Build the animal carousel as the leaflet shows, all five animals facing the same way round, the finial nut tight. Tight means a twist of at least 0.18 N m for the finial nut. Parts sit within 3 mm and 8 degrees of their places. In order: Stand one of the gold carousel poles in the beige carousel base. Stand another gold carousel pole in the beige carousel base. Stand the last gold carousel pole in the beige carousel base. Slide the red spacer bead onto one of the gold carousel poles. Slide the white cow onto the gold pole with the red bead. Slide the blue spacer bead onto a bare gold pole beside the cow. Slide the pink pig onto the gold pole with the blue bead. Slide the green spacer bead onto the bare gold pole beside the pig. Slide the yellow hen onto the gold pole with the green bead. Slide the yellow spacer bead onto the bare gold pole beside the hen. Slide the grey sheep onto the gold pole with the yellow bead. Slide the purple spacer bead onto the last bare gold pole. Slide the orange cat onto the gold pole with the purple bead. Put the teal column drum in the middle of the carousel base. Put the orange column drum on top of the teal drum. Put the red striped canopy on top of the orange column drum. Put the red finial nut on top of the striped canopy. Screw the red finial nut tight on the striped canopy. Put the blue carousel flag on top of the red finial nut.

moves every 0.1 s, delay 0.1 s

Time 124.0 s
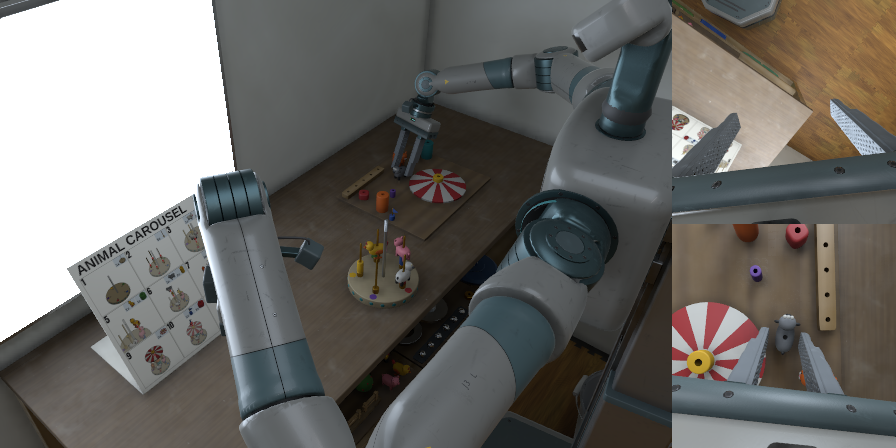C539 R540760624474594478435500576043e629669602 L464670383500600500506500400128e496635310

hold
hold
hold
R501497499
R500488499
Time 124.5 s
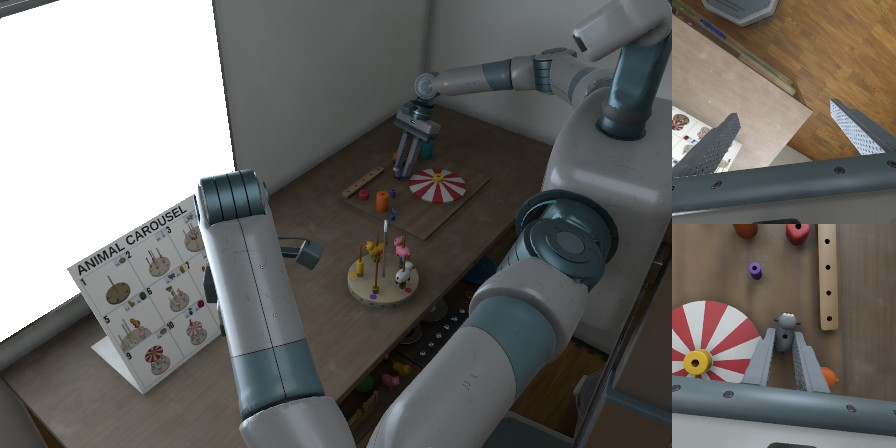C539 R540760624474594478435500576025e629669602 L464670382500600500506500400128e496635310

R499478496500499500500
R494469480500495500500
R488467461500491500500
R483471442500488500500e498489503
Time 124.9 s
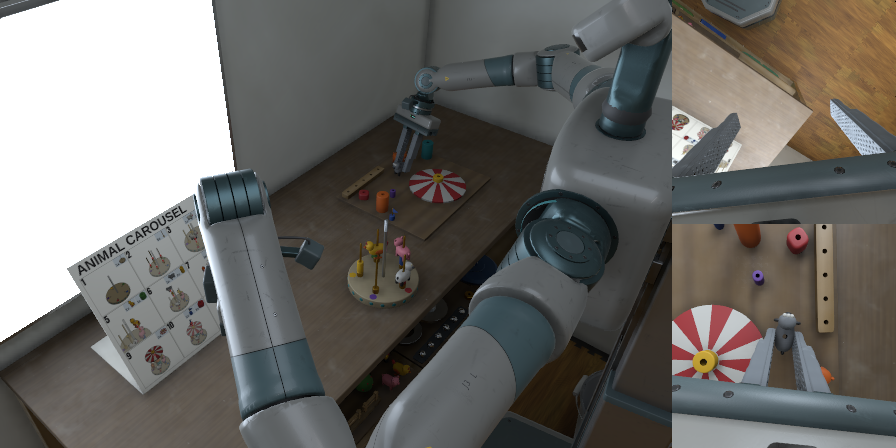C539 R539753620475594477432500574025e631665602 L464670383500600500506500400128e496635310

R481475433499486500500
R480478429499485500500
R479479428499485500500
R478480428499485500500
